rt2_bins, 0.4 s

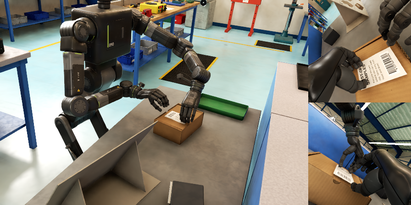R 376 -7 120, 79 0 -61, 61 0 79, 39, tips 15 19 125, 21 73 126, 4 73 125, -12 73 122, -28 76 109. L 498 4 94, 0 -1 -100, -7 100 -1, 36, tips 14 -22 124, 21 -72 125, 4 -73 125, -12 -73 121, -27 -75 109. Base. Camera 931 -1111 776, -43 78 -46, 85 52 8

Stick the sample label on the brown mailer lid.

0 121 60 152 128 128 128 135 128 128 128 128 128 128 128 128 128 128 128 128 128 128 128 99 129 127 128 128 128 162 128 128 128 128 128 128 128 128 128 128 128 128 128 128 128 128 128 128
